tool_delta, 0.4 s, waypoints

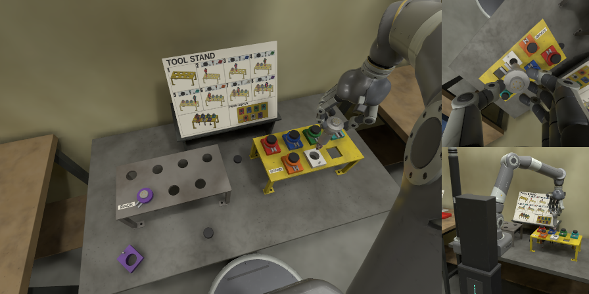R 352 481 406, 0 100 1, -87 -1 49, 42, tips 0 -31 175, 30 29 178, 0 34 179, -30 20 176. Base. Camera 839, 0 84 54, 100 0 0

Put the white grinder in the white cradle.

R495492524500499500485t500517495i500490497m500481495r500501500 B500500500
